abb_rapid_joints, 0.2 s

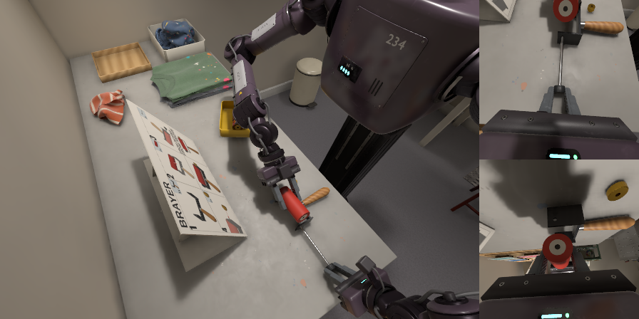R joints 36 39 -71 115 -41 -13 44, 330 89 71, 0 79 -62, -100 0 0, 43. L joints 41 87 -75 110 -47 21 -161, 330 291 27, -1 -58 -81, -100 1 0, 20. Torso joints 723. Camera 604 258 669, -30 -50 -81, -87 49 1
T_ROB_R: MoveAbsJ [36.5,39.4,-71.1,115.1,-41.3,-12.5,43.9], vmax, fine, tool0;
T_ROB_R: g_MoveTo 43.2;
T_ROB_L: MoveAbsJ [40.7,87.2,-74.8,110.1,-47.0,20.6,-161.0], vmax, fine, tool0;
T_ROB_L: g_MoveTo 20.0;
Set_torso [722.6];

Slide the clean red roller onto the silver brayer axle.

T_ROB_R: MoveAbsJ [36.6,39.5,-72.5,114.2,-39.7,-12.1,42.9], vmax, fine, tool0;
T_ROB_R: g_MoveTo 33.2;
T_ROB_L: MoveAbsJ [40.6,87.1,-74.9,110.0,-46.9,20.6,-161.1], vmax, fine, tool0;
T_ROB_L: g_MoveTo 0.0;
Set_torso [724.0];
